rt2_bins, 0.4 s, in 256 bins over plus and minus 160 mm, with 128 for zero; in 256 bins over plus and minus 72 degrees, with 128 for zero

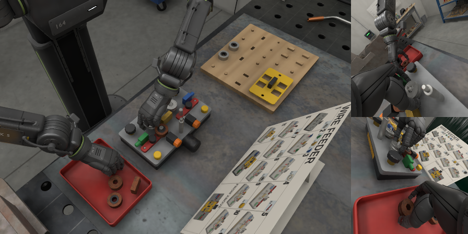R 517 -216 23, 0 0 -100, 78 63 0, 29, tips 13 11 104, 12 68 105, 5 37 62, -9 34 55, -18 33 50. L 513 -53 72, 0 0 -100, -1 100 0, 28, tips 12 -11 105, 13 -67 105, 5 -38 54, -8 -36 47, -18 -35 43. Base. Camera 905 -339 778, -41 40 -82, 70 71 0

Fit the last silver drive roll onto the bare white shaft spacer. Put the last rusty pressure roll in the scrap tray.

0 128 128 137 128 128 128 163 128 128 128 128 128 128 128 128 128 128 128 128 128 128 128 128 128 137 128 128 128 159 128 128 128 127 128 128 128 128 133 128 129 131 128 129 132 128 128 128
